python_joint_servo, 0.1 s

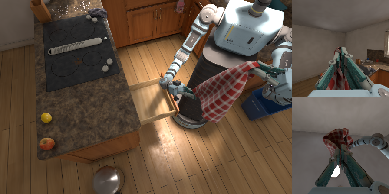R joints 19 12 75 134 -71 -115, 476 -109 1220, 33 78 53, -81 52 -26, 2. L joints 70 4 82 92 -73 151, 497 17 1556, 16 -95 26, -99 -17 -1, 3. Torso joints 503. Camera 923 -159 1970, -39 -20 -90, -45 89 0
right.servo_j([0.335, 0.202, 1.301, 2.331, -1.243, -2.011])
right.gripper.move(0.002)
left.servo_j([1.225, 0.069, 1.439, 1.610, -1.272, 2.639])
left.gripper.move(0.003)
torso.move(0.503)

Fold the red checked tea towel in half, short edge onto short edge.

right.servo_j([0.313, 0.257, 1.358, 2.287, -1.218, -1.933])
right.gripper.move(0.000)
left.servo_j([1.224, 0.069, 1.441, 1.611, -1.269, 2.639])
left.gripper.move(0.000)
